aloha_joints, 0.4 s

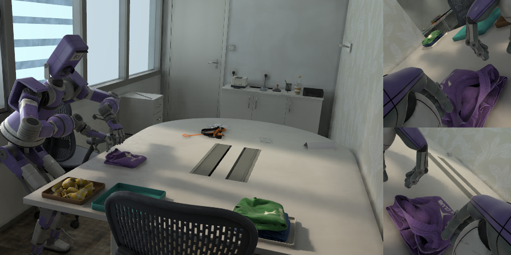R joints 97 55 -88 140 22 -63 65, 435 -62 84, 19 11 -98, 84 50 22, 33, tips 15 23 124, 21 71 125, 4 71 126, -12 71 122. L joints 83 63 -73 140 26 -58 55, 435 100 83, 19 -11 -98, -84 50 -21, 31, tips 15 -24 125, 21 -70 125, 4 -70 126, -13 -70 121. Torso joints 334. Base. Camera 1463 -1882 782, -27 93 -26, 96 29 6
[1.447, 1.093, -1.271, 2.451, 0.450, -1.017, 0.963, 0.32, 0.015, -0.024, 0.125, 0.021, -0.070, 0.125, 0.004, -0.070, 0.126, -0.013, -0.070, 0.121, 1.689, 0.960, -1.535, 2.435, 0.381, -1.092, 1.138, 0.34, 0.015, 0.023, 0.124, 0.021, 0.071, 0.125, 0.004, 0.071, 0.126, -0.012, 0.071, 0.122, 0.334, 0.000, 0.000, 0.000]

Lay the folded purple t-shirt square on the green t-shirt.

[1.476, 1.091, -1.268, 2.447, 0.516, -1.031, 0.934, 0.32, 0.015, -0.024, 0.125, 0.021, -0.070, 0.125, 0.004, -0.071, 0.125, -0.012, -0.070, 0.121, 1.715, 0.958, -1.528, 2.430, 0.445, -1.100, 1.117, 0.35, 0.015, 0.023, 0.124, 0.021, 0.071, 0.126, 0.004, 0.071, 0.126, -0.013, 0.070, 0.122, 0.334, 0.000, 0.000, 0.000]
